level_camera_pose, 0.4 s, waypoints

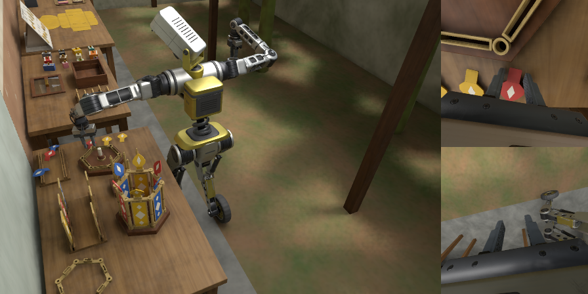R 132 937 2059, 0 100 0, 42 0 -91, 39. L -647 1217 1460, 11 99 -3, -99 11 -13, 36. Base. Camera 1233, 3 63 77, 100 -5 0
R533734765500600500542500409039 L338804615511599497401511487036 B500500500

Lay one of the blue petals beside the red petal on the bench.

L333785612511599497402510486036
